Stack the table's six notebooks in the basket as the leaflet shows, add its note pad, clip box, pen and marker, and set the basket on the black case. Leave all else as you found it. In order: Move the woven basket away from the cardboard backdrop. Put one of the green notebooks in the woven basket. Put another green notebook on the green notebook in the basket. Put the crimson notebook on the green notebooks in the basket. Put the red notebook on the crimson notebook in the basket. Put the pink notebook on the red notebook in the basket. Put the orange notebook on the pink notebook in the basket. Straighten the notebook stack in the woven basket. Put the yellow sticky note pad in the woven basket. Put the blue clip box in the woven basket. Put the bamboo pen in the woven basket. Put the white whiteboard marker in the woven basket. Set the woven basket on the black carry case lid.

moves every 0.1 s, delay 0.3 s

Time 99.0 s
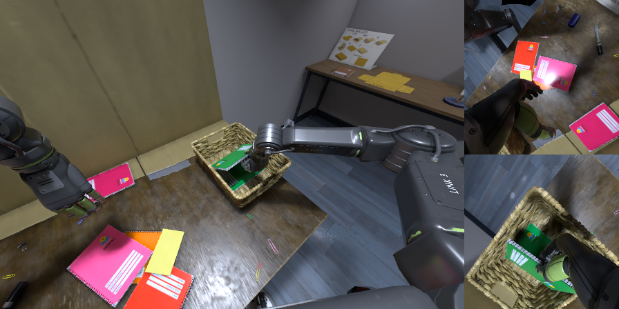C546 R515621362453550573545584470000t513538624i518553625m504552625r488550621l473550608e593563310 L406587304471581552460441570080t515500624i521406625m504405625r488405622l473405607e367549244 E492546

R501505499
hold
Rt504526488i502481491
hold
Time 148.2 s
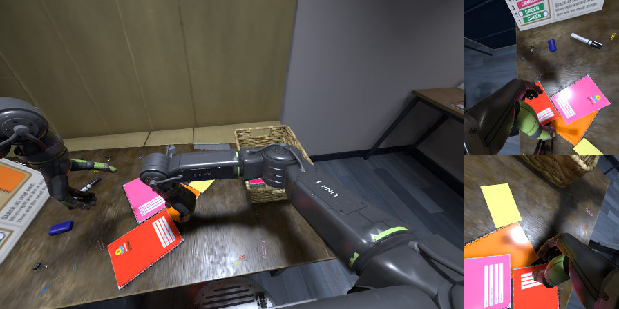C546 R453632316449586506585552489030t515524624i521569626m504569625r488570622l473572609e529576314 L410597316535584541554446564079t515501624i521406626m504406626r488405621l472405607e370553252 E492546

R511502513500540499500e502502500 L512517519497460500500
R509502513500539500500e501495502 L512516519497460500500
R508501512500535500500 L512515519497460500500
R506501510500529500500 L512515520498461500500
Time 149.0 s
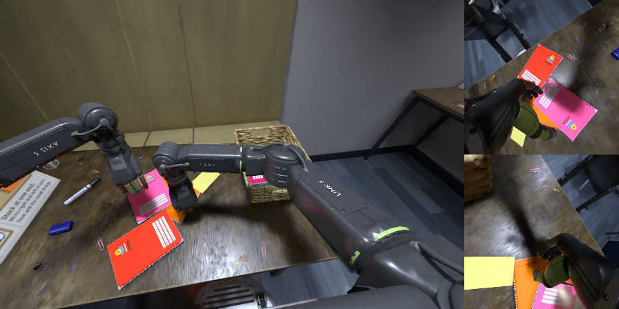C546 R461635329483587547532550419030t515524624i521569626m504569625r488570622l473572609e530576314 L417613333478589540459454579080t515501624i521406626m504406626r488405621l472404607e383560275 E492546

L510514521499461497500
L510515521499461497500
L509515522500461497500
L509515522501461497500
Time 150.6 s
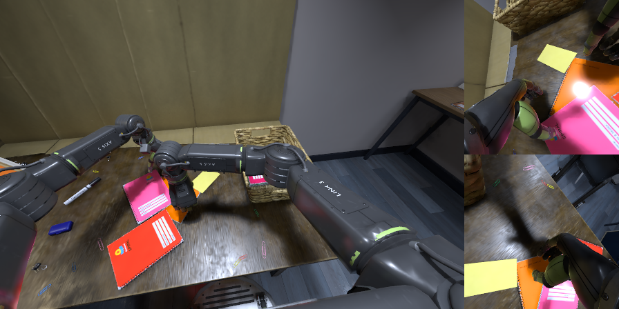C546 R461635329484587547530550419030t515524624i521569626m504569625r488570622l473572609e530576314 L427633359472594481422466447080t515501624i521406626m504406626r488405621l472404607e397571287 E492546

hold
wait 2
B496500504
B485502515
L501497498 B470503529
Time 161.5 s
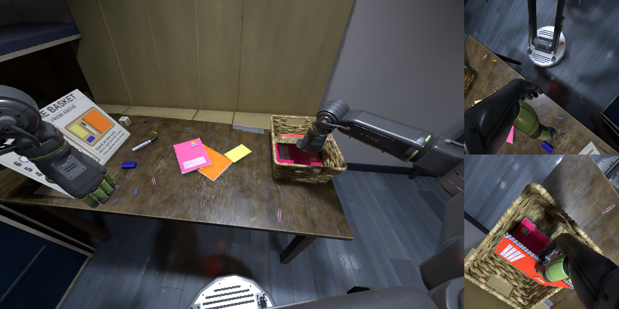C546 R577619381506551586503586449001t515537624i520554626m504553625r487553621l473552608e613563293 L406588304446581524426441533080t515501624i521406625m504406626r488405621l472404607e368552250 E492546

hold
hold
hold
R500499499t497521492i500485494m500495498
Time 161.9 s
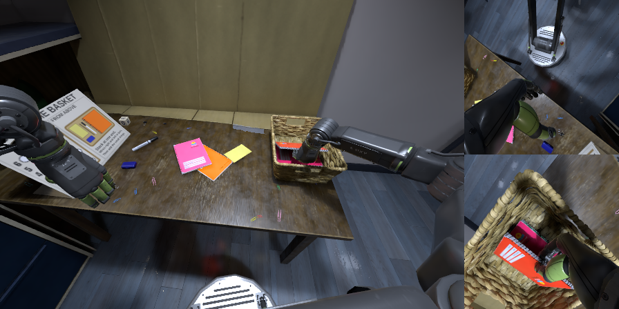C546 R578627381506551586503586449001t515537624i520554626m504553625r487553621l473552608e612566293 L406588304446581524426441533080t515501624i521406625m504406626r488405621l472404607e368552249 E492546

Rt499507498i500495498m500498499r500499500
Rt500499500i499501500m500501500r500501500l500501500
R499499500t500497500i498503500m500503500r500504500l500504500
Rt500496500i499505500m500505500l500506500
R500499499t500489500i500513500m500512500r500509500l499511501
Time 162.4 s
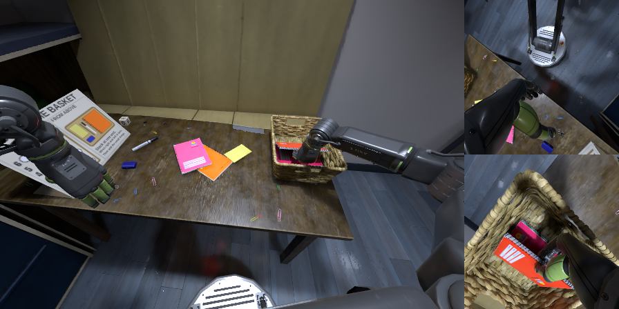C546 R578627381506551586503586449004t515536624i521555626m504554625r487553621l473552608e612566293 L406588304446581524426441533080t515501624i521406625m504406626r488405621l472404607e368552250 E492546

Rt500493500i501515500r501509500
Rt500496500i501508499m500506500r500509500l500508500
Ri501500499r501506500l500507500
hold
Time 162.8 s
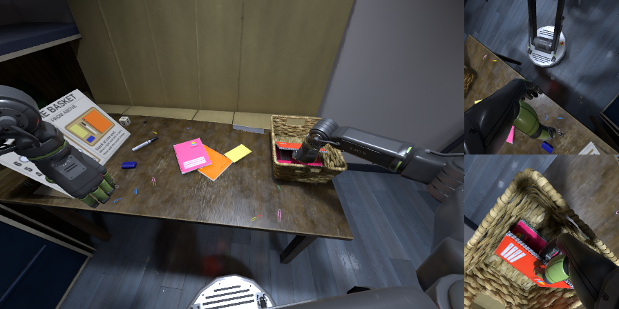C546 R578627381506551586503586449024t515527624i520567626m504565625r487562621l472562609e612566294 L406588304446581524426441533080t515501624i521406625m504406626r488405621l472404607e369552250 E492546

R500499499499500501500i500497500r500501500
R501501499493503503500r500499500
R501504499486506504500
R501509498482506505500i500498500
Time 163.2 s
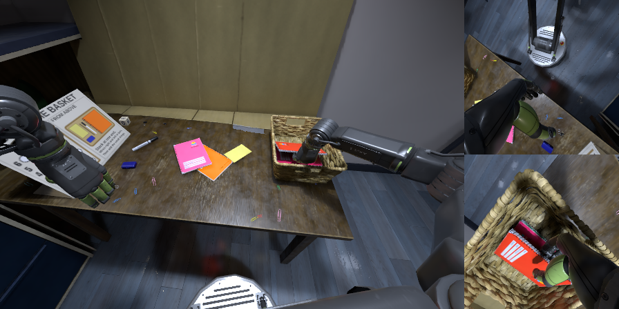C546 R578627381506551586503586449025t515527624i521568625m504567625r488568621l473568609e612566294 L406588304446581524426441533080t515501624i521406625m504406626r488405621l472404607e369552250 E492546

R500514496480504505500
R500518492480502504500
R499519489482501502500i500501500
R498515485485500501500i500501500l500499500
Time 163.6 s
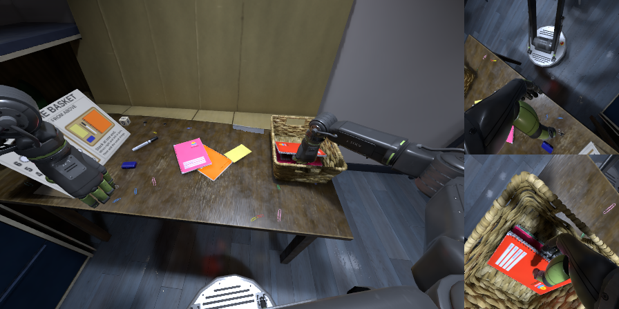C546 R578631380508569572494573432024t515527624i521566626m504566625r488567621l472569609e606567300 L406588304446581524426441533080t515501624i521406625m504406626r488405621l472404607e369552250 E492546

R497508484488500501500
R499492489
R501475497
R502458504500500500500
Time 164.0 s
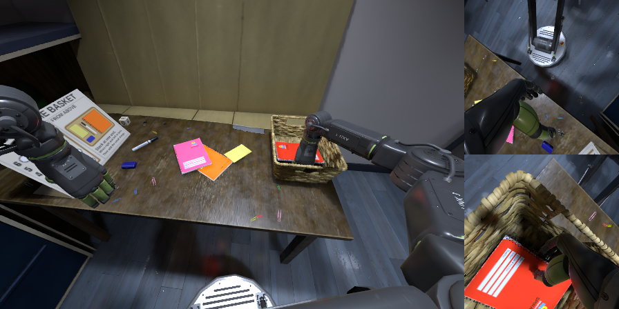C546 R577639373506586551491552415024t515527624i521567626m504566625r488567621l472569609e600569304 L406588304446581524426441533080t515501624i521406625m504406626r488405621l472404607e369552249 E492546

R501449508
R501445510
R500450510e492477509
R500469506
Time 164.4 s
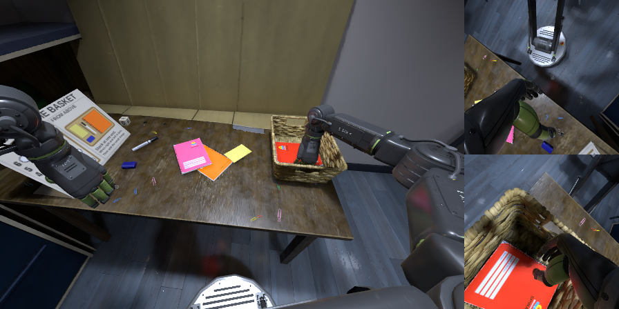C546 R578627374505586550491550414024t515527624i521567626m504566625r488567621l472569609e601563304 L406588304446581524426441533080t515501624i521406625m504406626r488405621l472404607e368552249 E492546

R500489502
hold
hold
R500499499
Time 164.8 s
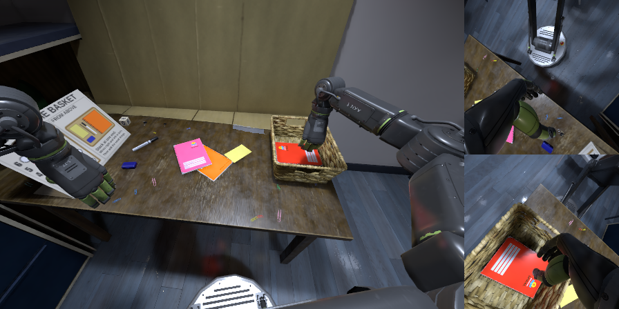C546 R578611377505587550491550414024t515527624i521567626m504566625r488567621l472569609e599557307 L406589304446581524426441533080t515501624i521406625m504406626r488405621l472404607e369552249 E492546

hold
R496496496500495500500t500489500i500512500m500512500r500511500l500512500 L503503500500505500500t500487500i500513500m500511499r500512500l500519503
R489491492499486500500t500477500i500523500m500524500r500522500l499520500 L508509502500514499500t500486500
R481486487499476500500t500474500i500525500m500522501r500522501l499521498 L514516504499525499500t500487500i500512500m500512500r500512500l500516501
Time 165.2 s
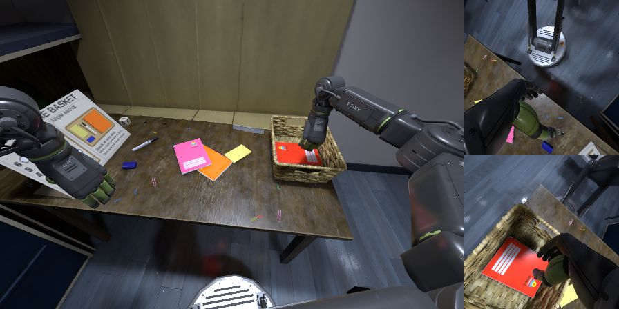C546 R578611377505587550491550414025t515527624i521567626m504566625r488567621l472569609e599557307 L406589304446581524427441534079t515500624i521406625m504406626r488405621l472405607e369552249 E492546

R473483482498468500500m500517500r500516500l501513498 L518522506499533499500t500489500i500512500m500512500r500512500l500509500
R469480480498463500500r500509499 L521527507499538498500t500490500i500512500m500512500r500512500l500504500e504507511
R466479480498460500500 L522528509499541498500t500491500i500505500m500510500r500510500l500503500
R465480481498459499500r500502500l500503499e495488503 L522528510499541499500t500498500i500504500m500505500
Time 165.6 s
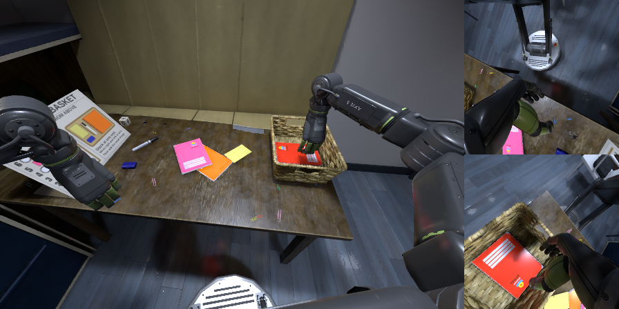C546 R568605371486588546525548416077t515500625i521593626m504592626r488592622l472593608e601555306 L413597307461582542445443561045t515483624i521424625m504423625r488423622l472426609e369554252 E492546

R465481483498459499500e493482505 L522529510498541499500t500498500m500503500
R465485483498460498500e491477505 L520529510498541499500m500501500
R464489483499460498500e489481506 L519528510499542500500t500490498i500505499m500503499
R463496482499460498500e488492507 L520530509498542500500t500497500i500502500m500501500
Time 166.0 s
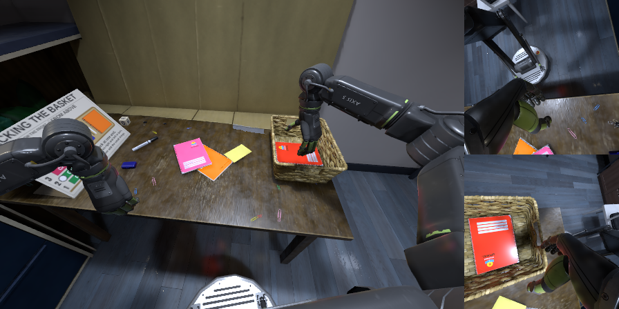C546 R554598364466589531565546440080t515499624i521594626m504594626r488595622l473595607e599550307 L422608312488584554483445582034t515478624i521430625m504430625r488430622l472428609e372559259 E492546

R463496483499460499500 L521527512498541500500t500491498i500505499m500502499
R463499483499459499500 L523528513498541501500t500503501i500498501m500499501
R463500483500459498500 L523528513499541501500
R462498482501460498500 L522526512499539501500
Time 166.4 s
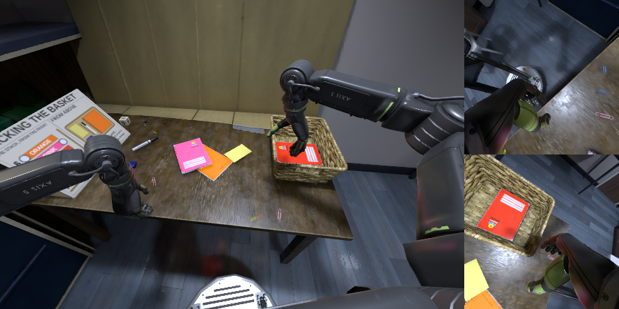C546 R538595356457590506589543487080t515499624i521594626m504594626r488595622l473596607e595545310 L432621317521585548534448578025t515472624i521433625m504432625r488430622l472428609e377564266 E492546

R462497480501460498500 L519522510499535501500
R462498479501459499500 L514515506500525501500
R463498480501460499500 L506506502
R463501480501460499500 L502500500
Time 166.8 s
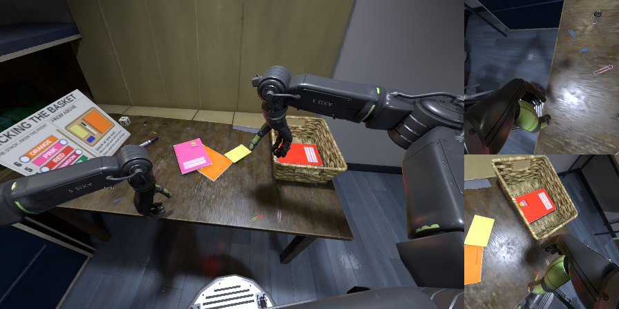C546 R520595346466592479579540547080t515499624i521594626m504594626r488595622l473596607e587544313 L443634321543587525574450545029t515475624i521431626m504431626r488430622l472428609e383569274 E492546

R462506480501460499500 L500499499500500500500e500496502
R462518481502460499500e478506508
R464535481502462500500e478514508
R469548482502466500500
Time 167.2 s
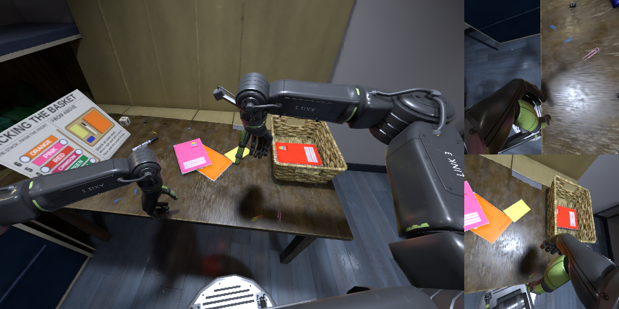C546 R506596338482593466545538581080t515499624i521594626m504594626r488595622l473596607e579544317 L444634322544587523576450541029t515475624i521431626m504431626r488430622l472428609e385569276 E492546

R473556484501471500500
R477556487501476501500 L501499500
R480550489501479501500
R486535492501485501500 L501498499
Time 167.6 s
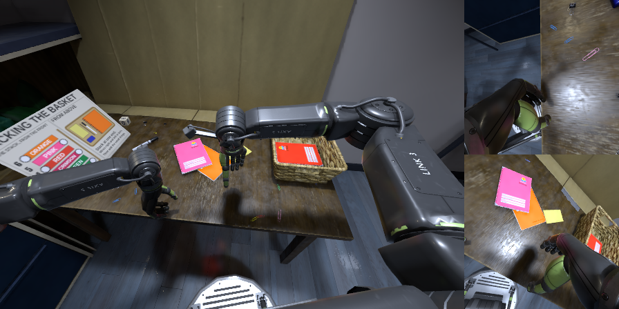C546 R492618330503593464494536593080t515499624i521594626m504594626r488595622l473596607e569552320 L444635322544587523576450541029t515475624i521431626m504431626r488430622l472428609e385568276 E492546

R494516495
hold
hold
hold
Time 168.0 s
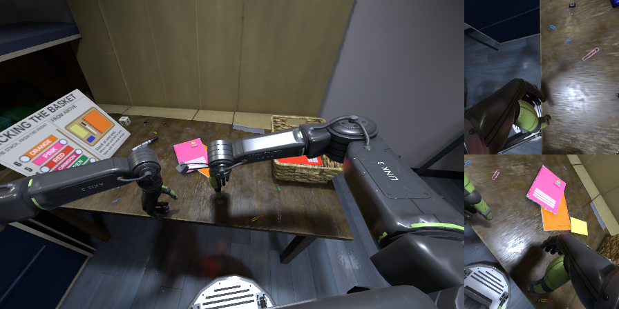C546 R487630327509594466477535591080t515499624i521594626m504594626r488595622l473596607e564561320 L444634322544587523576450541029t515475624i521431626m504431626r488430622l472428609e385568276 E492546

hold
hold
R502500500
hold
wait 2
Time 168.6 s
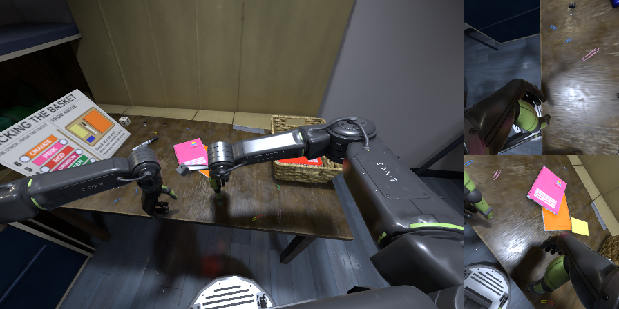C546 R487631327508594466478535591080t515499624i521594626m504594626r488595622l473596607e564561320 L444634322544587523576450541029t515475624i521431626m504431626r488430622l472428609e385568276 E492546

B502500500
B509501500
B518501500
R500500502 B528502501
B537502501
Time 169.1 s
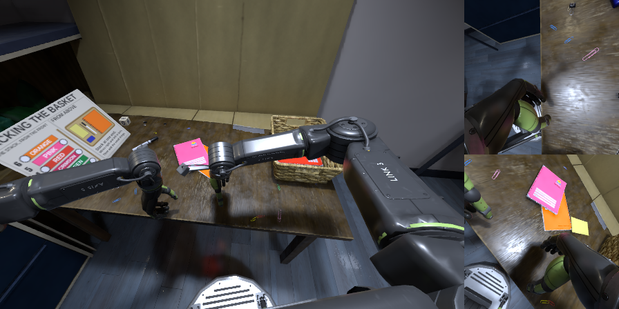C546 R487631328508594466478535591080t515499624i521594626m504594626r488595622l473596607e564561322 L444634322544587523576450541029t515475624i521431626m504431626r488430622l472428609e384568277 E492546

B544503501
B550504501
B554504501
B556504501
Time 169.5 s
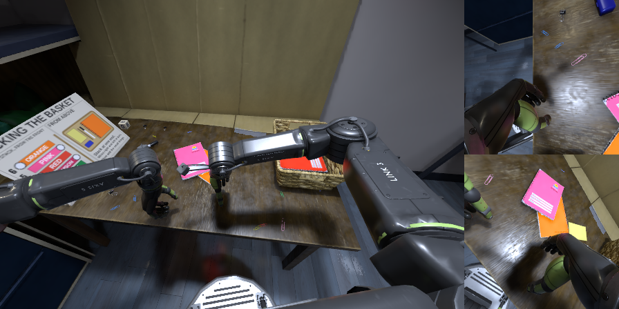C546 R487631328508594466478535591080t515499624i521594626m504594626r488595622l473596607e564561324 L444634322544587523576450541029t515475624i521431626m504431626r488430622l472428609e384568279 E492546

B556504501
B555504501
B552503501
B548503501
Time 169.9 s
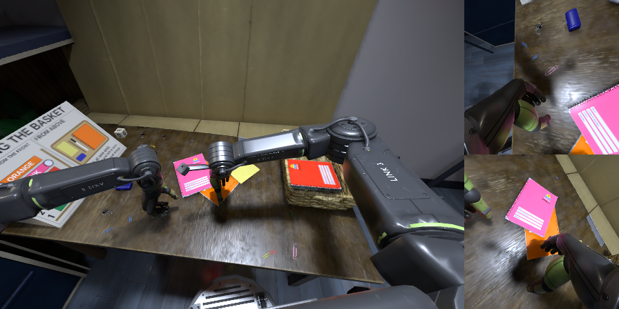C546 R487631328508594466478535591080t515499624i521594626m504594626r488595622l473596607e564561320 L444634322544587523576450541029t515475624i521431626m504431626r488430622l472428609e385568276 E492546

B542503501
B534502501
B526501500
B516501500
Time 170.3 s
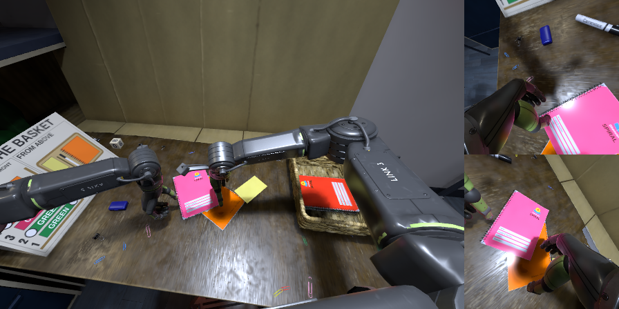C546 R487631327508594466478535591080t515499624i521594626m504594626r488595622l473596607e565561319 L444634321544587523576450541029t515475624i521431626m504431626r488430622l472428609e385568275 E492546

B506501500
hold
hold
hold
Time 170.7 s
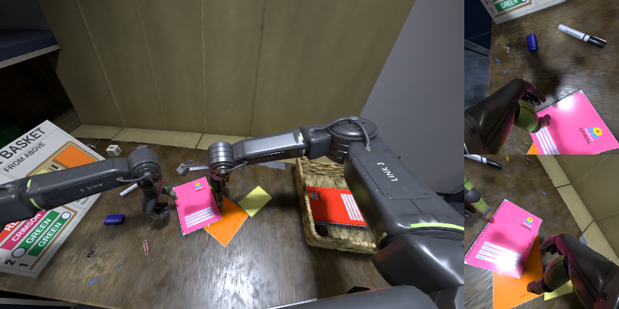C546 R487631327508594466478535591080t515499624i521594626m504594626r488595622l473596607e565561319 L444634321544587523576450541029t515475624i521431626m504431626r488430622l472428609e385568274 E492546

hold
hold
hold
hold
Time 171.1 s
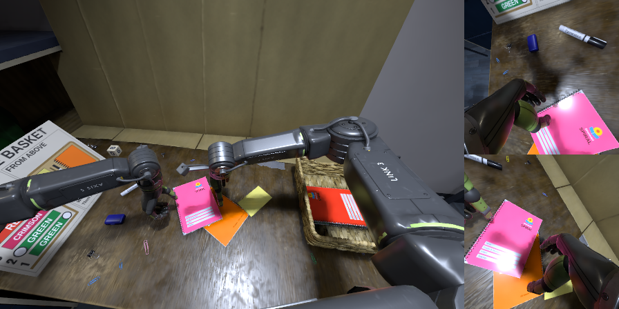C546 R487630328508594466478535591080t515499624i521594626m504594626r488595622l473596607e564561321 L444634322544587523576450541029t515475624i521431626m504431626r488430622l472428609e385568276 E492546

hold
hold
R501515501500499500500 L502514501500499500500
R501530502501498500500 L504528503
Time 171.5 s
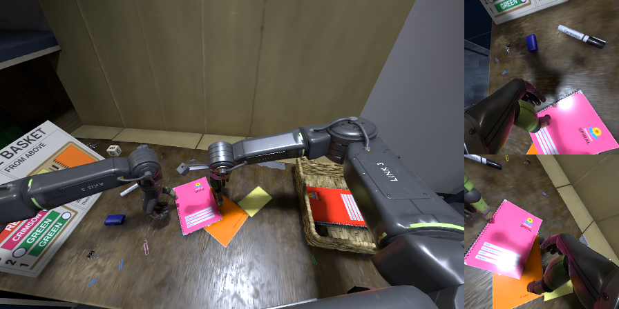C546 R487631328508594466478535591080t515499624i521594626m504594626r488595622l473596607e564561320 L444634322544587523576450541029t515475624i521431626m504431626r488430622l472428609e385568276 E492546

R501532501 L504531502501499500500
R501524500 L502524500
R500513498500500501500 L504513500
R498504498 L508504502
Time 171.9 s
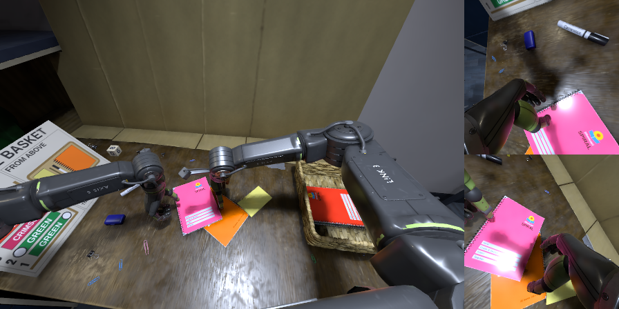C546 R487640328509594467476534591080t515499624i521594626m504594626r488595622l473596607e563566320 L445644323544587524576450542029t515475624i521431626m504431626r488430622l472428609e387573276 E492546

R497501497 L510500503
R497499498m501501500 L509500503
R498499498 L506500502i500499500
L503498501501500499500
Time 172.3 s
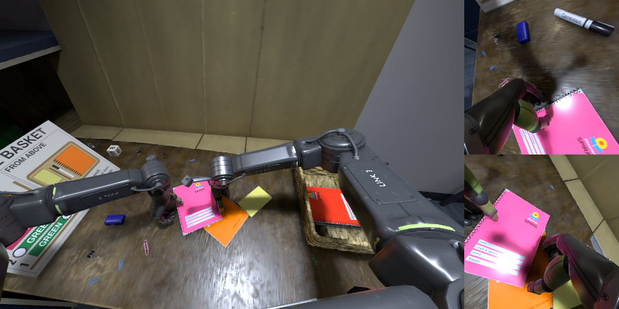C546 R486644328508594467476534591080t515499624i521594626m504594626r488595622l473596607e562568320 L447647324544586524576450542029t515475624i521432626m504431626r488430622l472428609e389575278 E492546

L501489499504500492500i500498500
Ri501501499 L500479498509500484500
L500472498512498479500i500500499
Rm499500500 L502469498512497478500i500501500m500502499r500502500
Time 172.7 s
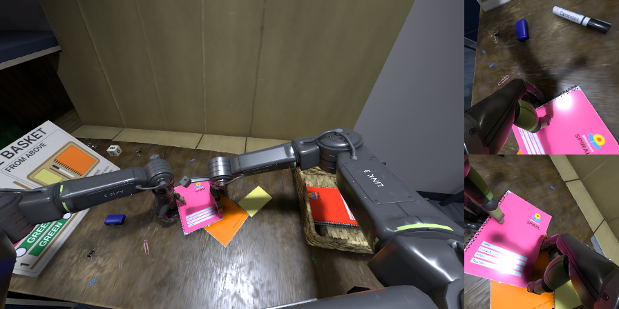C546 R485644328509594467476534591080t515499624i520594626m504594625r488595622l473596607e562568319 L448647324545586525575449541030t515475624i521430626m504430626r488429622l472428609e388575277 E492546

Ri501500500 L505468500511500479500i500501500
L508468502511504480500m500500499
L510470504510506481500
Ri501499501 L512475504509507483500
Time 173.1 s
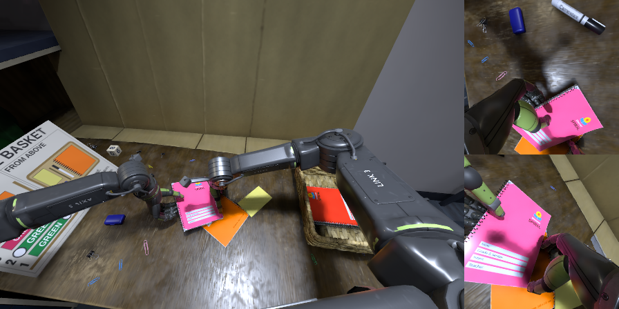C546 R485644328509594467476534591081t515499624i521595625m504595625r488595622l473596607e562568320 L450633325569560540552420530030t515475624i521430625m504431625r488430622l472428609e377572262 E492546

L514489502506506489500r500499500
L514502500502504497500m500500501r500499500
L513505500495502509500e511499523
L510503501490500520500e519494539
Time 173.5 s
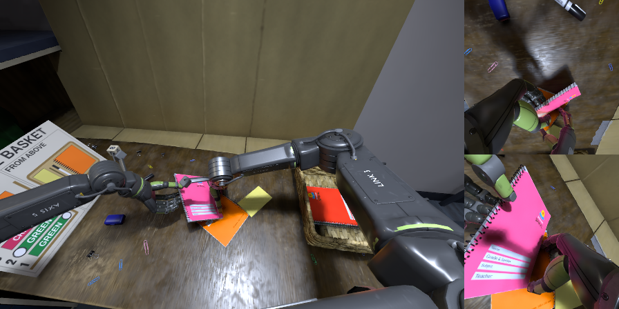C546 R485644328509594467476534591080t515499624i521595626m504594625r488595622l473596607e562568320 L455623326584537539534407516030t515475624i521430625m504430625r488431622l472428609e374571256 E492546

L509501504489499525500e525492547
L507501503490498525500
L504499502494499516500i500501500
hold
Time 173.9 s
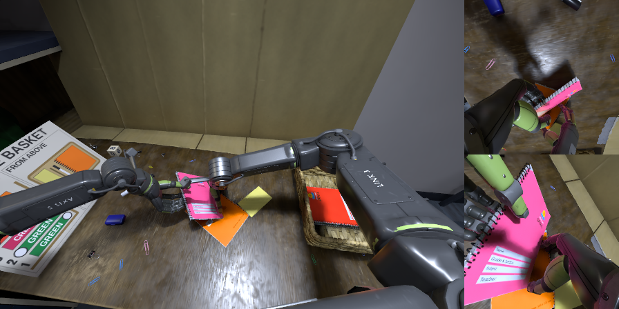C546 R485644328508594467476534591080t515499624i522594626m504594625r488595622l473596607e562569320 L459625327577555534550416523030t515475624i521430625m504430626r488430622l472428609e380570270 E492546

Ri499500500
hold
Ri499500499 L501499499
hold
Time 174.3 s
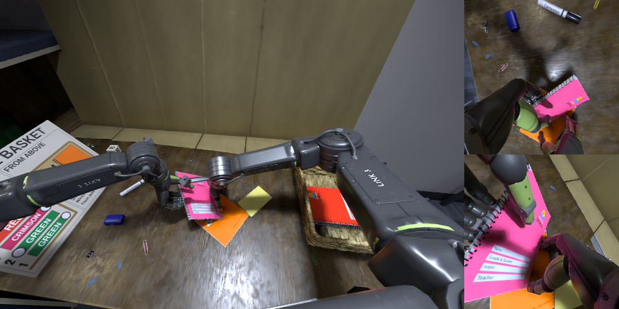C546 R485643328508594467476534591080t515499624i522594626m504594625r488595622l473596607e562568319 L459626327565570530564429529030t515475624i521430626m504430626r488430622l472428609e385568276 E492546

Lt500495500m500506500r500505500l500505500
Ri500501500
Rm501500500 Lt500495500m500503500r500505500l500505500
Lt500496500m500499499r500505500l500505500
